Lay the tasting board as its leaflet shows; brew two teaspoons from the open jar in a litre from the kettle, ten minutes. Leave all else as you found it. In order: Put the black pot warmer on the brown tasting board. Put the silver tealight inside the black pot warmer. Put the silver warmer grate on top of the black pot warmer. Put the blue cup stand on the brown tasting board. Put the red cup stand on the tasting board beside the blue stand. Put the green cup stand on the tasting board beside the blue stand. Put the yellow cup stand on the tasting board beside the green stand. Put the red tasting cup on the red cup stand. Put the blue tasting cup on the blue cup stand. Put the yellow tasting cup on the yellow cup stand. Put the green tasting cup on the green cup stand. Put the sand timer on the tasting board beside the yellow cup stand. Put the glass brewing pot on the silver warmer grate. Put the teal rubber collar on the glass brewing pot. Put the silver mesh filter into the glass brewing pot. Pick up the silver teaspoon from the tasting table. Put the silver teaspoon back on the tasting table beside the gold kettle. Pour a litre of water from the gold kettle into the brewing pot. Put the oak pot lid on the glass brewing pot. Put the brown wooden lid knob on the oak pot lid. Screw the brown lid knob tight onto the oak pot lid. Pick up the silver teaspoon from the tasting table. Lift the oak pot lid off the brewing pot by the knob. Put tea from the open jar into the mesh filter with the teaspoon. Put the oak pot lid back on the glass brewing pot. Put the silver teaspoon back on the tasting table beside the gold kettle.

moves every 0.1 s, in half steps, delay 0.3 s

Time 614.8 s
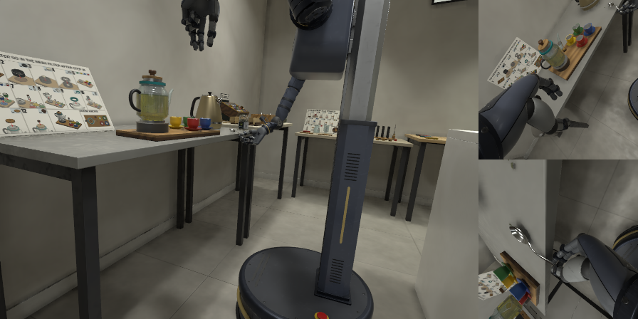C511 R507537603419491442474594523000t515541625i524554625m506555625r490540565l478539559e584446631 L475462428500600500558500418047t515484625i523423625m506423626r490460566l479461559e554401367

Rr500500497l500500498
Rr500500497l500500498
hold
Rr500501497l500501498
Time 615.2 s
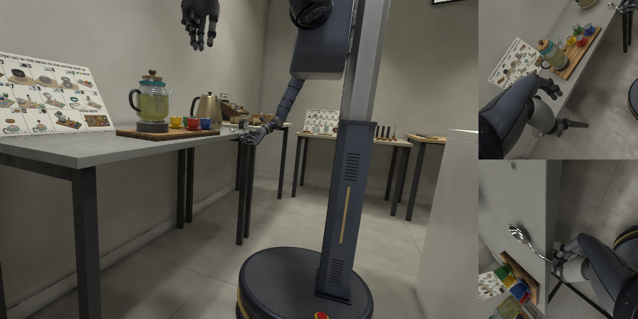C511 R507537603419491442474594523000t515542624i524554625m506554625r490540561l479540555e584446631 L475462428500600500558500418047t515484625i523423625m506423626r490460566l479461559e554401367

hold
hold
Rr499501499l500501498
hold
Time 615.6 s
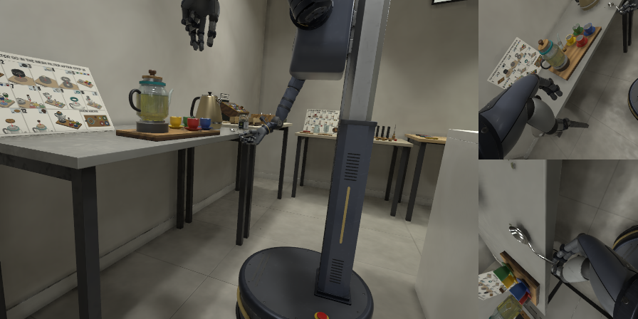C511 R507537603419491442474594523000t515542624i524554625m506554625r490541558l479541553e584446631 L475462428500600500558500418047t515484625i523423625m506423626r490460566l479461559e554401367

hold
R500496500r500501499 L493492511
R502490499 L483484525
R502482499 L466480547500502500500
